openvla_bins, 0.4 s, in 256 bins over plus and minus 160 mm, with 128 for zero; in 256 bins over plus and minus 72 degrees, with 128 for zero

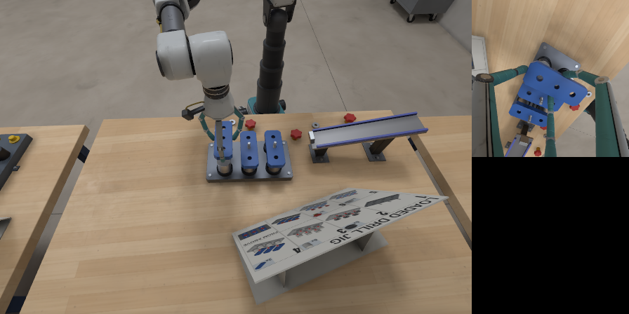R -39 -45 664, 2 53 85, -1 -85 53, 76, tips 0 -60 200, 31 19 199, -32 19 200. Base. Camera 679, -3 -54 -84

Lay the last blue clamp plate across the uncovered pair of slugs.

126 135 137 128 128 128 88 128 128 128 128 128 128 128 128 128 128 128 128
